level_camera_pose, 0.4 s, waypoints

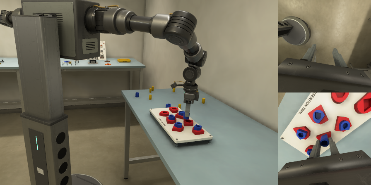R 263 411 960, 0 100 0, 26 0 97, 28. L -699 352 1588, 0 100 0, -12 0 99, 56. Base. Camera 1357, 1 31 95, 100 -4 0
R566603490500600500526500597028 L325588647500600500488500599056 B500500500

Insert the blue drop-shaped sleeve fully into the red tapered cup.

R566603490501600500526500596024
